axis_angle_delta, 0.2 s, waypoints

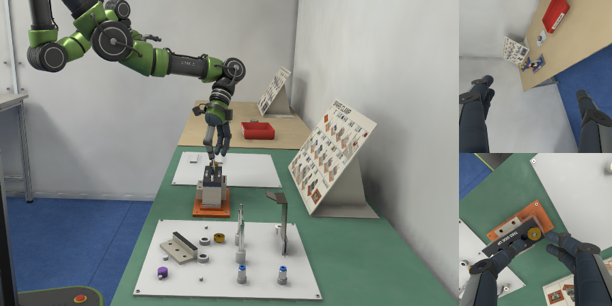R 589 -222 937, 0 0 -100, 68 73 0, 33, tips 0 -26 146, 12 25 147, -12 24 146. L 468 491 1170, 71 50 -50, -41 -28 -87, 126, tips 0 75 145, 12 -74 147, -12 -74 147. Base. Camera 297 -1366 1282, 27 92 -28, 96 -27 4

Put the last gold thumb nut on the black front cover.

right position: 3.2 -3.6 1.2; rotation: -0.01 0.01 1.00 4.6; gripper: 3.4; thumb: 0.0 0.0 0.0; index: 0.0 0.1 0.0; middle: 0.0 0.0 0.0
left position: 0.0 0.0 0.0
base: 0.0 0.0 0.0
